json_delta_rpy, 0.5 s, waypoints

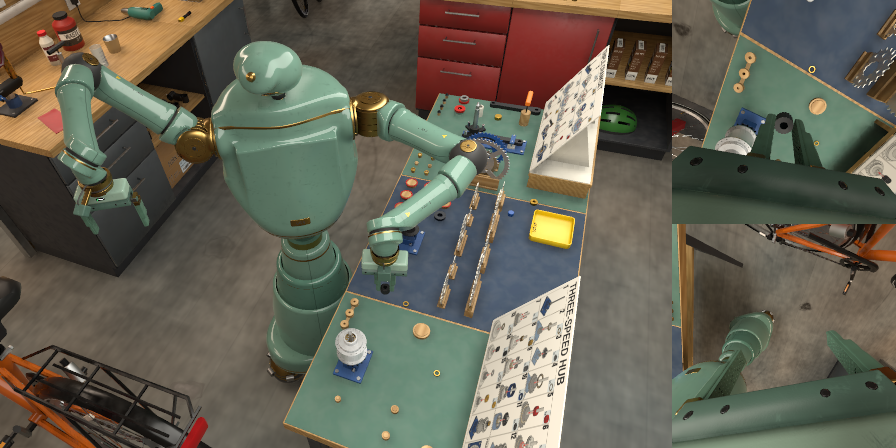R 307 -420 1269, 0 0 -100, 0 -100 0, 110. L 444 196 1038, 0 0 -100, 26 97 0, 24. Base. Camera 1228 37 2143, -68 4 -73, 14 99 -8

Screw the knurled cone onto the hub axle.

{"right": {"position": {"x": -0.9, "y": 0.8, "z": 0.5}, "rotation": {"roll": -0.1, "pitch": 0.0, "yaw": 0.0}}, "left": {"position": {"x": -0.8, "y": 0.7, "z": 0.3}, "rotation": {"roll": -0.2, "pitch": -0.2, "yaw": 0.0}, "grip": 0.15}, "base": {"forward": 2.5, "left": 0.2, "turn_left": -0.8}}
